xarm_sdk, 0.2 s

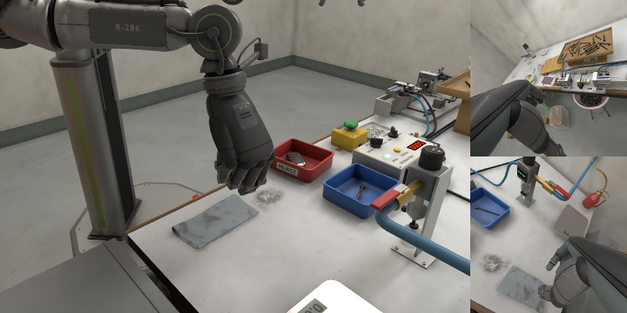R 421 -626 133, -29 29 -91, 64 -65 -41, 19, tips 18 30 148, 18 82 149, 8 52 88, -11 48 78, -25 46 71. L 729 265 303, 0 0 -100, -100 0 0, 114, tips 18 13 147, 25 -124 148, 5 -124 149, -15 -125 145, -33 -123 122. Camera 469 -1178 487, -7 87 -49, 100 8 -1
right.set_servo_cartesian([421.2, -625.9, 132.7, -155.7, 0.0, 44.8])
right.set_gripper_position(145)
right.move_thumb(17.8, 29.8, 147.9)
right.move_index(17.9, 81.8, 149.1)
right.move_middle(7.5, 52.3, 88.4)
right.move_ring(-11.4, 47.9, 78.3)
right.move_little(-25.2, 46.1, 70.7)
left.set_servo_cartesian([729.0, 264.8, 302.7, 179.9, 0.1, -90.0])
left.set_gripper_position(850)
left.move_thumb(17.9, 12.6, 147.0)
left.move_index(25.1, -124.1, 148.4)
left.move_middle(4.8, -124.5, 149.1)
left.move_ring(-14.9, -125.3, 144.6)
left.move_little(-33.4, -123.0, 122.4)

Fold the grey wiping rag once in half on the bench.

right.set_servo_cartesian([416.2, -621.0, 178.0, -158.8, 0.1, 45.3])
right.set_gripper_position(253)
right.move_thumb(17.8, 18.8, 147.9)
right.move_index(17.9, 92.8, 149.1)
right.move_middle(7.4, 52.2, 88.2)
right.move_ring(-11.4, 47.9, 78.0)
right.move_little(-24.9, 46.0, 70.7)
left.set_servo_cartesian([728.4, 265.3, 303.0, 179.9, 0.1, -90.0])
